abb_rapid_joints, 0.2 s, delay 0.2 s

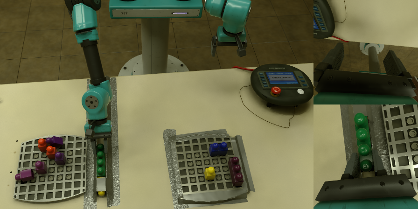R joints 4 68 67 -95 9 75, 936 -226 46, 69 5 -72, 7 -100 0, 31. L joints -8 32 97 -24 56 23, 637 255 253, 0 0 -100, 0 -100 0, 94. Camera 1503 -39 1168, -56 2 -83, 2 100 1
T_ROB_R: MoveAbsJ [3.9,68.5,67.2,-95.0,8.8,75.5], vmax, fine, tool0;
T_ROB_R: g_MoveTo 31.1;
T_ROB_L: MoveAbsJ [-8.2,31.9,97.1,-24.0,56.3,22.5], vmax, fine, tool0;
T_ROB_L: g_MoveTo 94.0;

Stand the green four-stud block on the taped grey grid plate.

T_ROB_R: MoveAbsJ [3.6,68.1,67.3,-93.0,8.9,73.6], vmax, fine, tool0;
T_ROB_R: g_MoveTo 0.0;
